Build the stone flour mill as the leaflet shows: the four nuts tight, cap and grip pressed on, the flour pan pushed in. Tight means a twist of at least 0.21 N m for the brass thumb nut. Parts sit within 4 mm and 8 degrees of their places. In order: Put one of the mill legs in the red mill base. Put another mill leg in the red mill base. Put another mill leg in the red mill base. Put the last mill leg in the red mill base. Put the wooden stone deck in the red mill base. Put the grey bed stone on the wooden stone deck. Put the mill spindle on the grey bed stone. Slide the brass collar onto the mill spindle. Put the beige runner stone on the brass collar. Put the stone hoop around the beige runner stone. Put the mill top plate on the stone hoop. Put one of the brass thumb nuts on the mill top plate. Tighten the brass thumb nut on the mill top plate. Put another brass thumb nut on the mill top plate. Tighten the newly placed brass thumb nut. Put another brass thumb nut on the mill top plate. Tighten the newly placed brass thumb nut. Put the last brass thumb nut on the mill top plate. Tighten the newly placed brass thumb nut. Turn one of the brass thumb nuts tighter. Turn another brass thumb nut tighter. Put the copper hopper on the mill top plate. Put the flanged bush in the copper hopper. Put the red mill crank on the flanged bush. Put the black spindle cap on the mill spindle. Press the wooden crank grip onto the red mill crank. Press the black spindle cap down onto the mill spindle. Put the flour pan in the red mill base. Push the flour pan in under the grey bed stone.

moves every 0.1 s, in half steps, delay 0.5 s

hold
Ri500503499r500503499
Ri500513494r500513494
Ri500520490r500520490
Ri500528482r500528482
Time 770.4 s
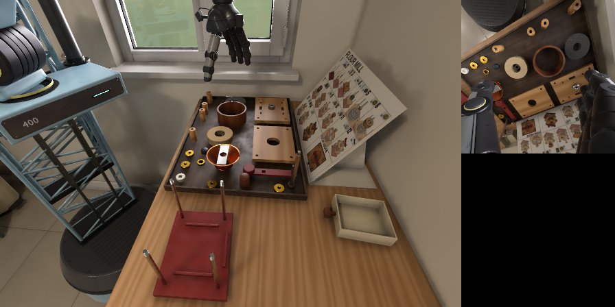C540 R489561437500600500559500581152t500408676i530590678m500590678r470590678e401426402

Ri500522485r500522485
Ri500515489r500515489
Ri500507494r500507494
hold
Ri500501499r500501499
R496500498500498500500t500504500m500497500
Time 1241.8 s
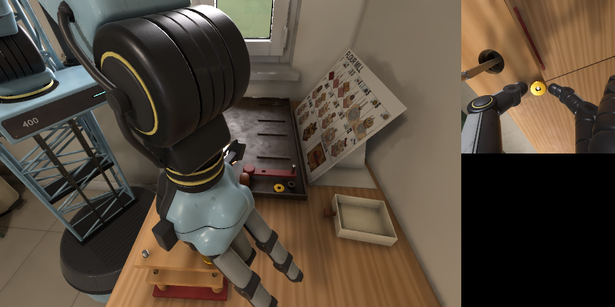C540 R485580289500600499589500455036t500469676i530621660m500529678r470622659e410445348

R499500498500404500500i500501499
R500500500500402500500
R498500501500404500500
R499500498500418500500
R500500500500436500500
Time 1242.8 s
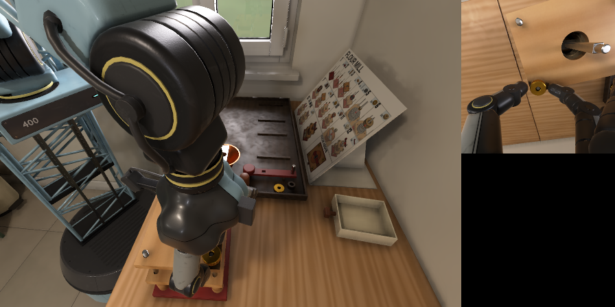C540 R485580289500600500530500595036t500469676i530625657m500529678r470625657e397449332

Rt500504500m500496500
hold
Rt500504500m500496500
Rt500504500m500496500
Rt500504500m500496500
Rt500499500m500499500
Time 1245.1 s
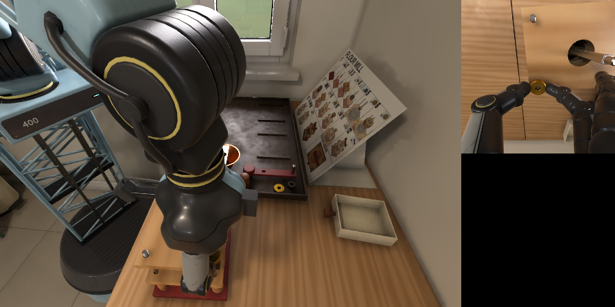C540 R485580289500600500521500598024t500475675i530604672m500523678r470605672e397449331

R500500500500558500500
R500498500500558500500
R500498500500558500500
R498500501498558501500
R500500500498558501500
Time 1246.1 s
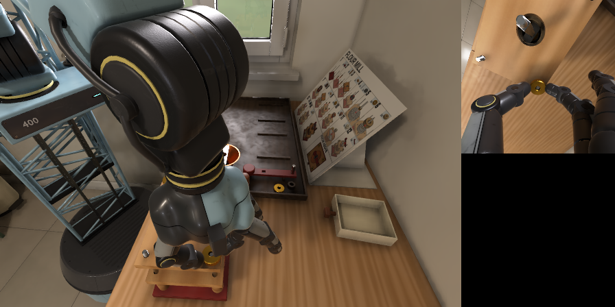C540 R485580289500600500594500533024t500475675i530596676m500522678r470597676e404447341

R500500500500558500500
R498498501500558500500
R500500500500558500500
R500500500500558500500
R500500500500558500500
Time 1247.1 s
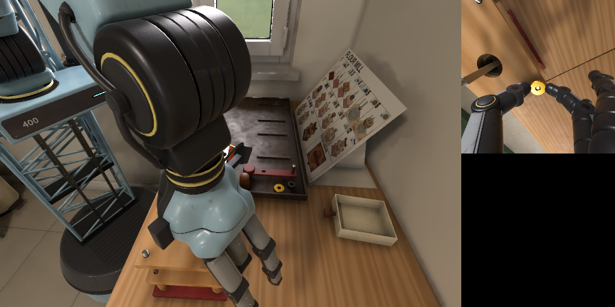C540 R485580289500600500575500434024t500475675i530595676m500523678r470597676e412446350

R500500500499558498500
R500500500499558498500
R501498502500558500500
R500500500500558500500
R498500501500558500500
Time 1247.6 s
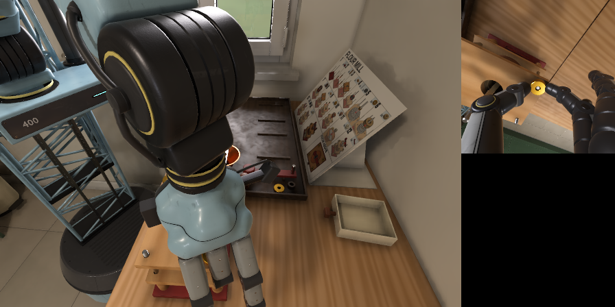C540 R485580289499600500532500405024t500475675i530595676m500523678r470597676e416446355

R498500501498560501500
R500500500498560501500
R500502500500558500500
R498502501500558500500
R498502501500558500500
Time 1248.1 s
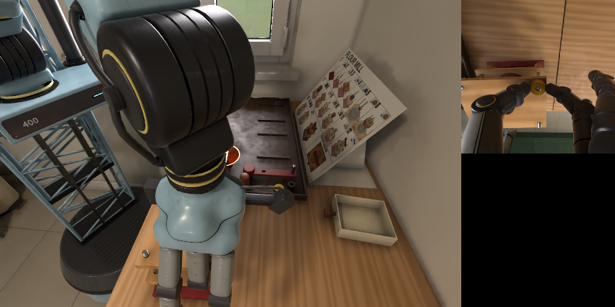C540 R486580289499600500480500402024t500475675i530595676m500523678r470597676e420447360

R500502500500554500500
R500502500500544500500
R500502500498526501500
hold
hold
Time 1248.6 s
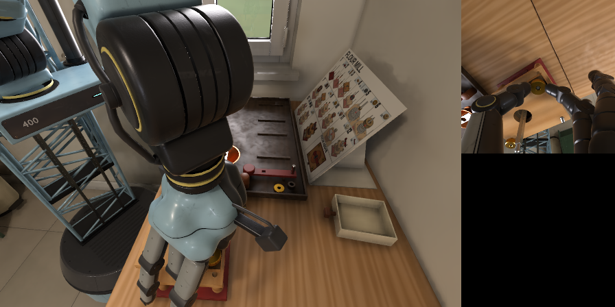C540 R486580289499600500434500425024t500475675i530595676m500523678r470597676e424448365

Rt500505499r500499500
R500502500502498499500t500502499m500495498
R500502500502496499500t500499500m500500501r500501500
R500502500502480499500m500501500r500501500
R500504500500456500500t500499500
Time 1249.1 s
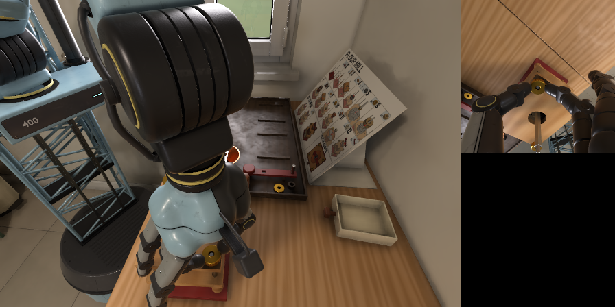C540 R485579289499600500413499450023t500476675i530595676m500522678r470597676e427449368

R500504500500430500500t500499500m500501499
R500502500500412500500t500498500m500501500
R500500500500402500500t500496500m500503500
R499500498500402500500t500496500m500503500
R500500500502416499500t500497500i500504498m500503500r500503498
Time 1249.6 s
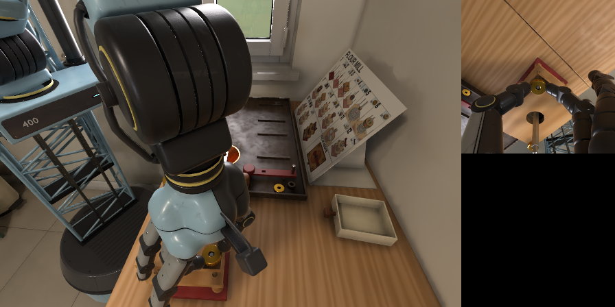C540 R486579289500600501418500442025t500475675i530595676m500524678r470597676e426449367

R500500500502436499500i500515492m500502500r500515491
R500500500500462500500t500499501i500520488r500521487
Ri500519488r500519487
R500500500t500499501i500514490r500514489
Ri500510493r500509493
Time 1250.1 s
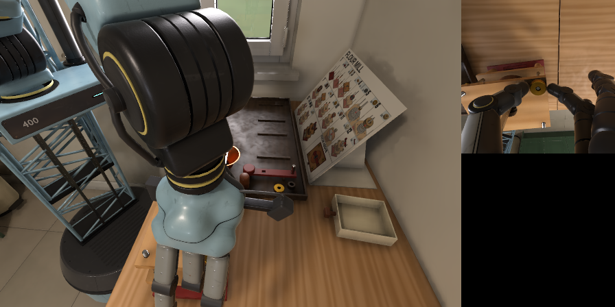C540 R486580289499600500484500401033t500471675i530595676m500527678r470597676e420447360

Ri500507495r500506495
hold
hold
Ri500501499r500504497
R500502500r500505496
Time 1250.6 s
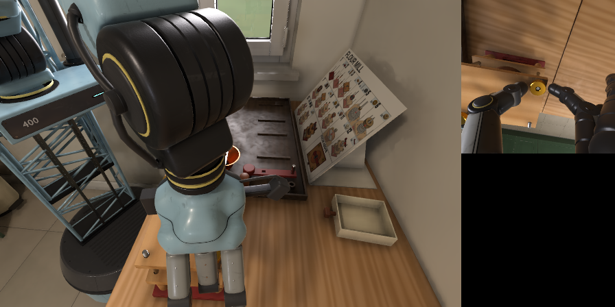C540 R486580289499600500508500400036t500469676i530619662m500528678r470620661e418447357

hold
R501502502r500501499
hold
R498502501
Rr500502498
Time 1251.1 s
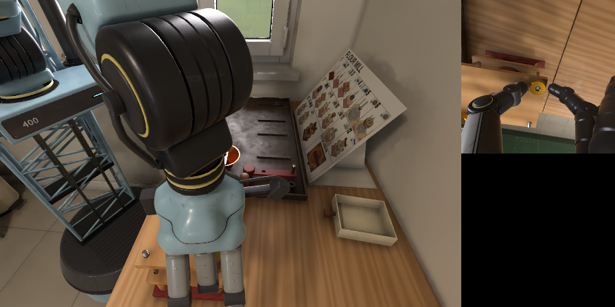C540 R486580289499600500507500400036t500469676i530623659m500528678r470623659e418447357

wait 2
Rt500503500m500497500r500502498
Rt500505500m500495500
R502502499t500505500r500502498
Rt500505500m500495500
Rt500505500m500495500
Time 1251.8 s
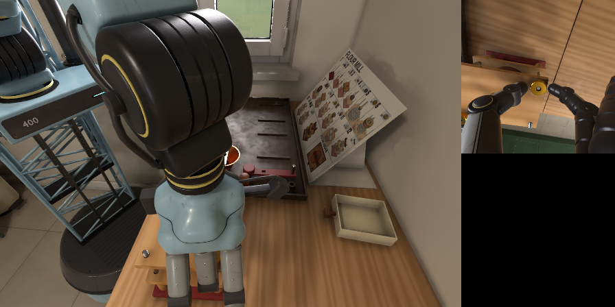C540 R485580289500600501507501400036t500469676i530623659m500528678r470623659e418447357

Rt500505500m500495500
Rt500505500m500494500
Rt500506500m500499500
Rt500506500
Rt500505498i500501499m500491497r500502498
Rt500510496i500498502m500481493r500498501
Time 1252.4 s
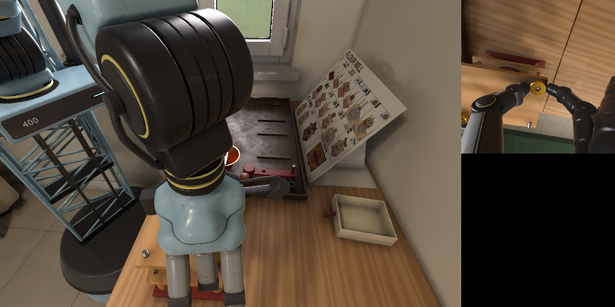C540 R486580289499600500507501400026t500474676i530623659m500523678r470622659e418447357

Rt500515493i500494505m500473489r500494504
Rt500515494i500491507r500492506
Ri500491507m500477491r500494504
Ri500494504m500477490r500497502
Ri500497502
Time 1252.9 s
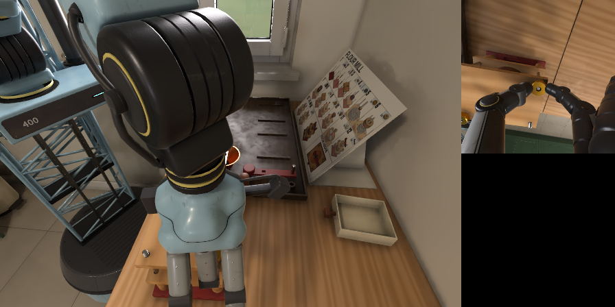C540 R486580289500600500507500400019t500479676i530622659m500521678r470622660e418447357

Rr500502499
Ri500501499
hold
R500502500500504500500
R498502501500510500500
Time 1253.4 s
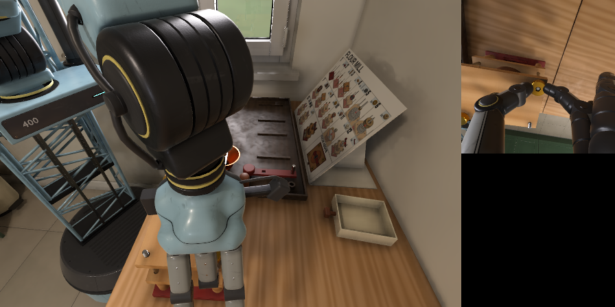C540 R486580289499600500507500400016t500479675i530609670m500519678r470606672e418447357

R498502501500514500500
R500502500500516500500
R500502500500516500500
R499502498500514500500
R499502498500514500500
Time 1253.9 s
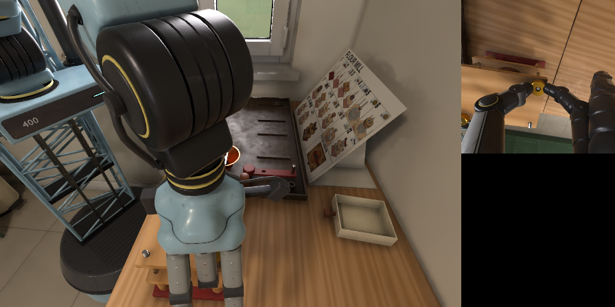C540 R486580289500600501505501400016t500479675i530603673m500519678r470608670e418447357

R500502500500514500500
R500502500500514500500
R502502499500516500500
R500502500498516501500
R502502499498516501500
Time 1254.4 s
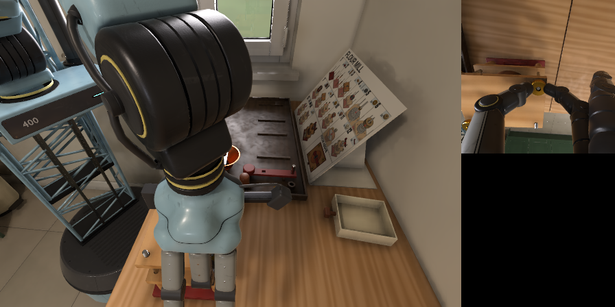C540 R485580289500600501493501400017t500479675i530603673m500519678r470608670e419447358

R502502499500514500500
R502502499500514500500
R499504498500514500500
R500502500500516500500
R500502500500516500500
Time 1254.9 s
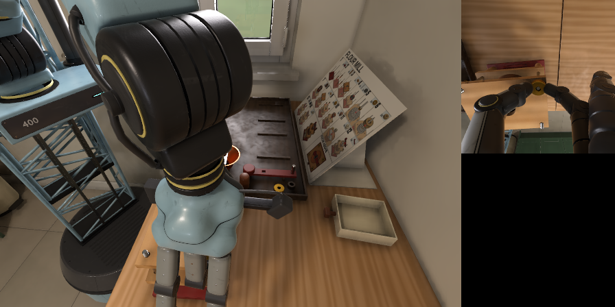C540 R485580289499600500479500402017t500479675i530603673m500519678r470608670e420447359

R497502500500516500500
R497502500500514500500
R496502501500514500500
R496502501498514501500
R496500501498516501500
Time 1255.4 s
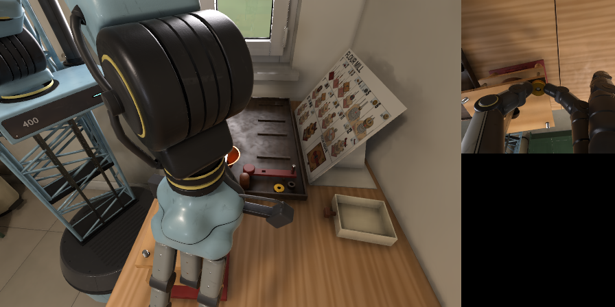C540 R486580289500600501467501406017t500479675i530603673m500519678r470608670e421448360

R496502501501516502500
R496502501501516502500
R496502501500514500500
R497502503500514500500
R498502501500514500500
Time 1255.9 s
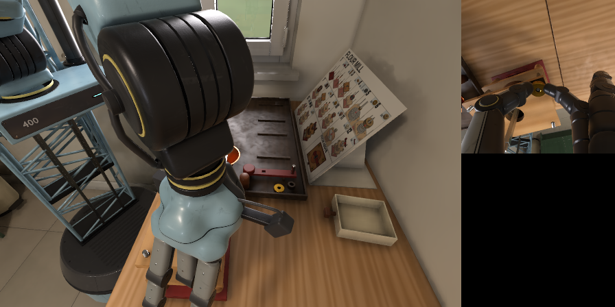C540 R486580289500600500455500411016t500480675i530603673m500519678r470608670e422448362

R498500501500516500500
R498500501500516500500
R499500498500514500500
R499500498501510502500
hold
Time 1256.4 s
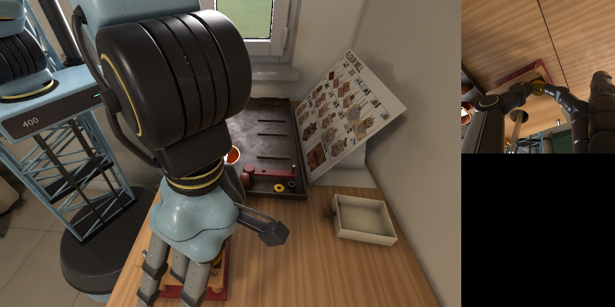C540 R486580289500600501444500417016t500479675i530603673m500519678r470608670e423448363

hold
hold
R500502500500506500500
R500502500498512501500
R500502500498516501500
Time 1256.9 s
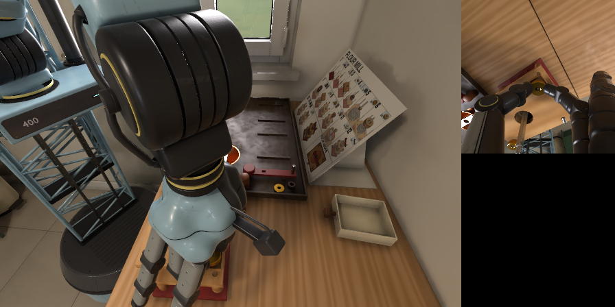C540 R486580289500600501435501424016t500479675i530603673m500519677r470608670e424449364

R499502498500516500500
R499502498500516500500
R499500498500516500500
R499500498500516500500
R499502498500516500500
R499502498498516501500
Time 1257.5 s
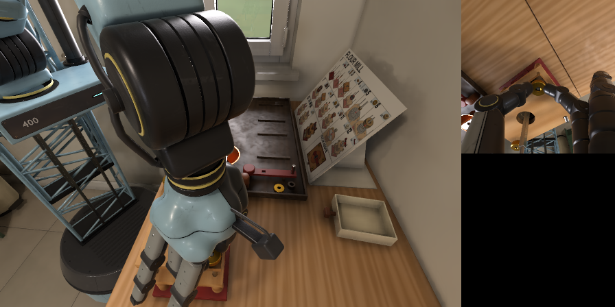C540 R486580289499600501430500428016t500480675i530603673m500519678r470608670e425449365

R498502501498514501500
R498502501500514500500
R497502503500514500500
R497502503500510500500
hold
